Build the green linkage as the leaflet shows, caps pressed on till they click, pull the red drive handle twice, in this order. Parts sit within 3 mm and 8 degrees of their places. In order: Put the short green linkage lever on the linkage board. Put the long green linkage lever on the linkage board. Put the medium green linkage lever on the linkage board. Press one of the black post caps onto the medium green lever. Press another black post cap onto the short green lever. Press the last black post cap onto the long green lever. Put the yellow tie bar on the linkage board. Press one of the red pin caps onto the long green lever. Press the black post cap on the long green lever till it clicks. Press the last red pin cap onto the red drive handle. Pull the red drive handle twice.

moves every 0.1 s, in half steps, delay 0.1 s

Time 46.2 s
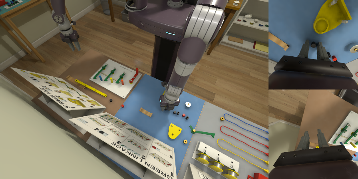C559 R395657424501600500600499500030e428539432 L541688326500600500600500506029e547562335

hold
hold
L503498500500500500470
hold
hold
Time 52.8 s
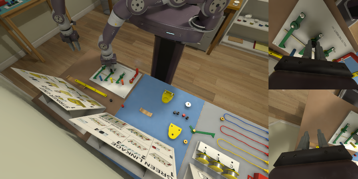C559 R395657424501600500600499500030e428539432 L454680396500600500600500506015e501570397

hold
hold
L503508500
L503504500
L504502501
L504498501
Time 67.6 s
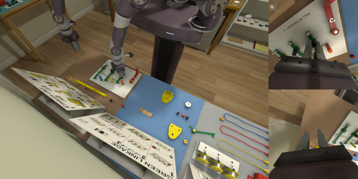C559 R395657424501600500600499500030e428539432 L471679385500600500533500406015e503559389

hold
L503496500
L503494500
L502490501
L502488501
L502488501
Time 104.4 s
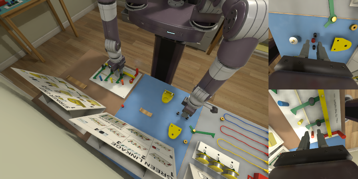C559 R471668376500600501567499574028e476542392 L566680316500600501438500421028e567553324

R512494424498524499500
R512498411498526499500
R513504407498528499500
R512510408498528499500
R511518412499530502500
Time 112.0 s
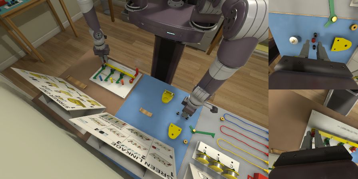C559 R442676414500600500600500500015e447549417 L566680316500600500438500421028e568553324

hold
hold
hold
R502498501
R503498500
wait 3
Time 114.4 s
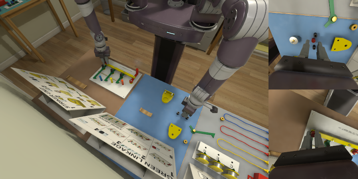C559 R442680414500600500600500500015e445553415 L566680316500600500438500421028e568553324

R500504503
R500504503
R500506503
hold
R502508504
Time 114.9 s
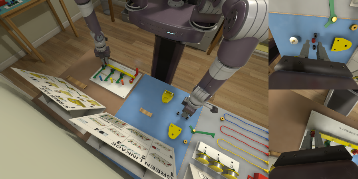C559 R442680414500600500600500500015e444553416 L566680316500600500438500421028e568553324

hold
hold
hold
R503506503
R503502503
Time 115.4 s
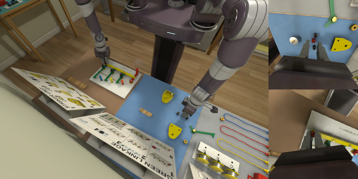C559 R442680414500600500600500500015e445553416 L566680316500600500438500421028e568553324

hold
R502500504
R503498503
R503498503
hold
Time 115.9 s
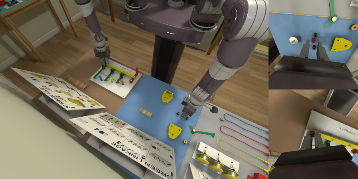C559 R442680414500600500600500500015e445553416 L566680316500600501438500421028e568553324

hold
R503496503
hold
R503496503
hold
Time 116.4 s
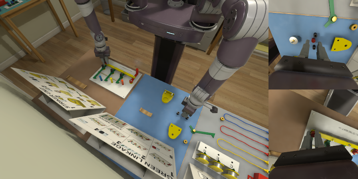C559 R442680414500600500600500500015e445552416 L566680316500600501438500421028e568553324

hold
R503496503
R502494504
R503492503
R503492503
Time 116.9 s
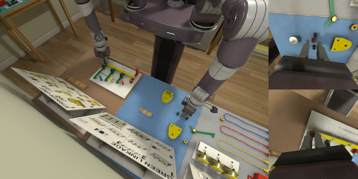C559 R442679414500600500600500500015e445552416 L566680316500600501438500421028e568553324

hold
hold
R502500504
R502502504
R502504504
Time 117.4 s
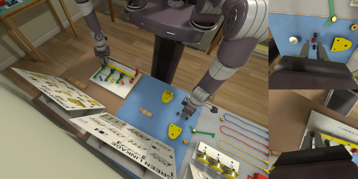C559 R442679414500600500600500500015e445552416 L566680316500600501438500421028e568553324

R503506503
R503508503
R503510503
R503510503
R503510503
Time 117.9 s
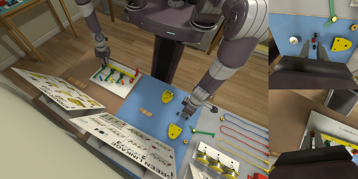C559 R442680414500600500600500500015e445553416 L566680316500600500438500421028e568553324

R502512501
R502514501
hold
hold
hold
R502508501
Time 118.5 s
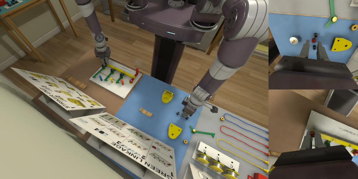C559 R442680414500600500600500500015e445553415 L566680316500600500438500421028e567553324

R502504501
R502500501
R502496501
hold
hold
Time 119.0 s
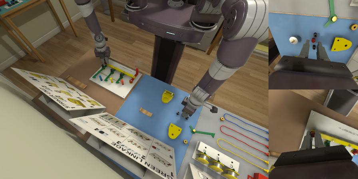C559 R442680414500600501600500500015e445553415 L566680316500600501438500421028e568553324

R502498501500500500514
R502498501500500500513
hold
hold
hold
hold
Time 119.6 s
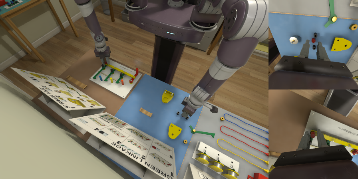C559 R442680414500600501600500500028e445553415 L566680316500600500438500421028e568553324

R500496503
R500492503
R502486501
R502480501
R500474500
R498468499
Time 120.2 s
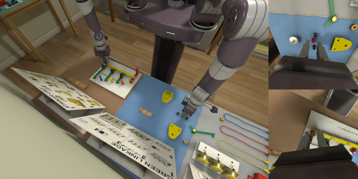C559 R442676414500600500600500500028e446549416 L566680316500600500438500421028e568553324

R495468491e499472494
R488476483
R485492477
R484506476
R485510480
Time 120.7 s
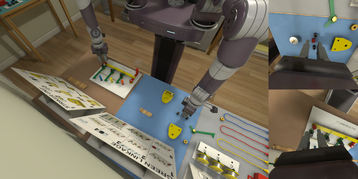C559 R439671409501600500600499500028e446545413 L566680316500600500438500421028e568553324

R490510487
R495508493
R498504496499500502500
hold
hold
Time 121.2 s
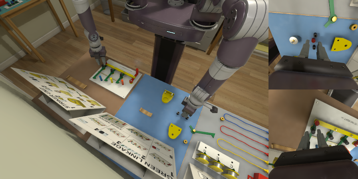C559 R437674406500600500600500500028e445547411 L566680316500600500438500421028e568553324

hold
R500500503
R500504503
R503508503e506510505 Le501500498
R502510501
R502512501
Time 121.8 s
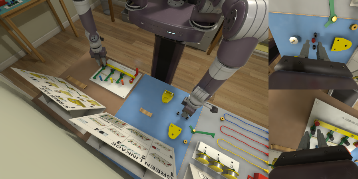C559 R438675406500600500600500500028e446548412 L566680316500600501438500421028e568553324

R500514500
R500516500
R499512502
R500506503499502502500
R502504501
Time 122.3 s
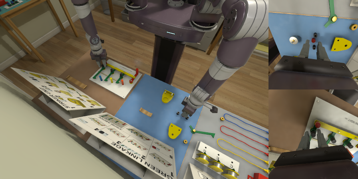C559 R437679406500600500600500500028e445552411 L566680316500600501438500421028e568553324

hold
hold
hold
R500498503500500500472
hold
hold
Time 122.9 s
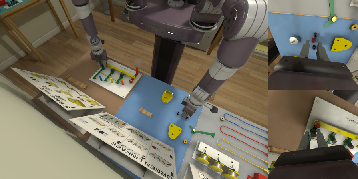C559 R437680406500600500600500499015e445553411 L566680316500600500438500421028e568553324

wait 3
R502496501
R502492501
R502490501
R502488501
R502488501
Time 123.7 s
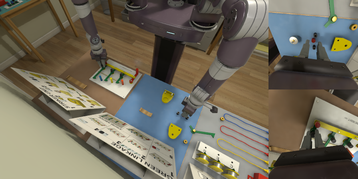C559 R437678406500600500600500499015e445551412 L566680316500600500438500421028e568553324

R500490503
R499494502
hold
R502498501
hold
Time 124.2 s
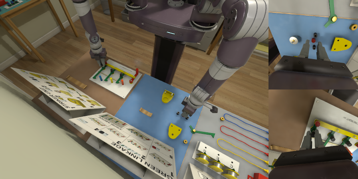C559 R437676406500600500600500499015e445550412 L566680316500600500438500421028e568553324

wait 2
R502500501
R502502501
R502504501
R502504501
R502504501
R502504501
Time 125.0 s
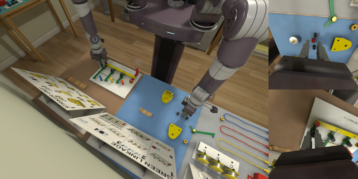C559 R437677406500600500600500499015e445551411 L566680316500600500438500421028e568553324

R502506501
R502506501
R502504501
R502504501
R503504503
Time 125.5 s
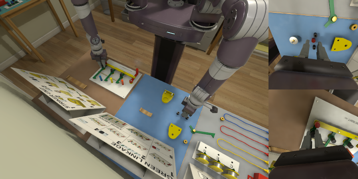C559 R438679406500600500600500499015e444552411 L566680316500600500438500421028e568553324

hold
hold
R503504503
R503506503
R503508503
R502510501
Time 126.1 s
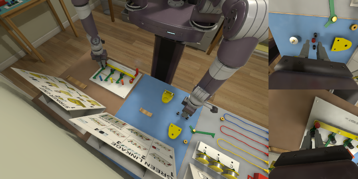C559 R437680406499600500600501499015e444553411 L566680316500600500438500421028e568553324

R503510503
R504512501
hold
hold
hold
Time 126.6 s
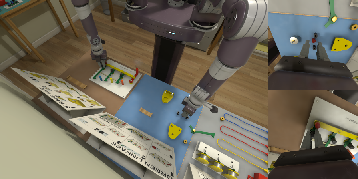C559 R437680406499600500600501499015e444553410 L566680316500600500438500421028e567553324

hold
R504510501
R504506501
R504502501
R504500501
R504498501
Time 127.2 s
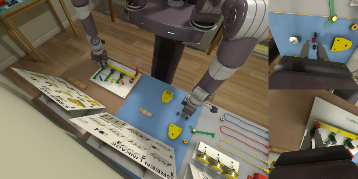C559 R437680406499600500600501499015e444553411 L566680316500600500438500421028e567553324

R504496501
hold
hold
R504494501501500498515
hold
hold
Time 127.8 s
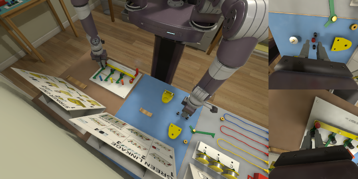C559 R438680406500600500600500499028e444553411 L566680316500600500438500421028e568553324

R500498500
hold
hold
hold
hold
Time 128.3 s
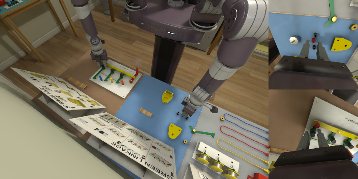C559 R438679406500600500600500499030e444553410 L566680316500600500438500421028e568553324

R502492501
R502484501e510488506
R500472500e521478512
R500460503e521466515
R497446503e518452515
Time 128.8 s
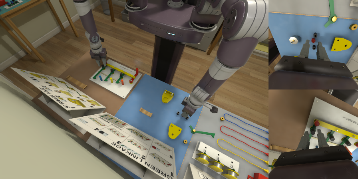C559 R438674406500600500600500499030e448547413 L566680316500600500438500421028e568553324

R493434505e519444518
R485428508
R473430514
R455444523
R440458528
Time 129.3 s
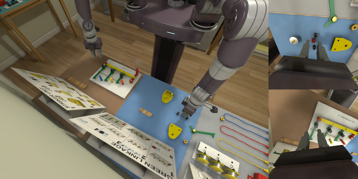C559 R433657408500600500600500499030e451534418 L566680316500600501438500421028e568553324

R431470533
R428478536
R431484536
R435490531
R446494528
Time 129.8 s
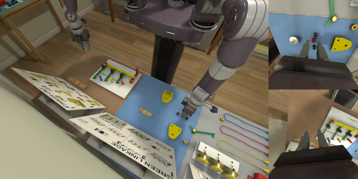C559 R414650417500600500600500499030e445531428 L566680316500600500438500421028e568553324

R458496522
R472496515
R482496509
R493498505
hold
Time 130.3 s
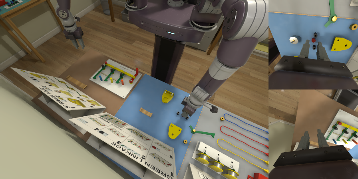C559 R405650421500600500600500499030e441533431 L566680316500600500438500421028e568553324

hold
L502502501
L502504501
L503510503
L503516503
L502522501
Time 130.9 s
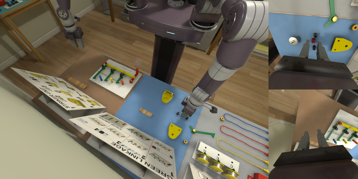C559 R405649421500600500600500499030e441533431 L566681316500600500438500421028e568555324

L503526500
L503524500497500500500
L500518500
L499510502
L500504503
